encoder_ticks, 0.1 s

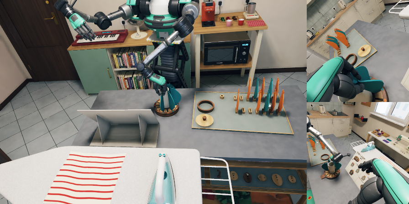R joints 81 26 -21 54 82 -113 -18, 533 -213 1339, -34 26 -90, 59 81 1, 96, tips 15 -12 123, 21 106 124, 4 106 125, -13 107 122, -28 104 102. L joints 90 14 -124 68 -95 94 -23, 505 186 959, 2 6 -100, 20 -98 -5, 2, tips 15 -34 125, 16 -59 125, 7 -43 74, -10 -40 64, -22 -41 58. Torso joints 407. Base. Camera 1414 710 1764, -65 -42 -63, -45 88 -13
2974,2345,1808,2662,2982,761,1841,96,15,-12,123,21,106,124,4,106,125,-13,107,122,-28,104,102,3072,2208,638,2818,963,3117,1785,2,15,-34,125,16,-59,125,7,-43,74,-10,-40,64,-22,-41,58,407,0,0,2048

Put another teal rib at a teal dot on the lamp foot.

2974,2346,1808,2663,2982,761,1841,96,15,-12,123,21,106,124,4,106,125,-13,107,122,-28,104,102,3077,2212,638,2826,963,3120,1787,3,15,-34,125,15,-60,125,7,-43,75,-10,-40,66,-21,-39,60,407,0,0,2048
